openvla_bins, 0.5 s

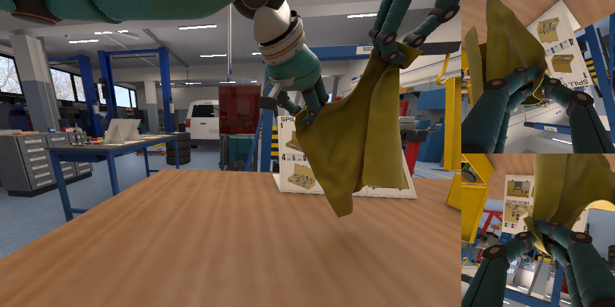R 281 -171 258, 34 58 73, -94 21 27, 0, tips 0 -5 146, 12 3 146, -12 4 148. L 157 -82 330, 54 47 70, -63 -33 70, 0, tips 0 6 146, 12 -5 148, -12 -4 146. Base. Head 22 12. Camera 1095, 0 -98 -21

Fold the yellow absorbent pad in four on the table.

135 141 118 105 74 104 0 128 128 128 128 128 128 128 128 128 122 122 119 123 158 170 0 128 128 128 128 128 128 128 128 128 128 128 128 128 128
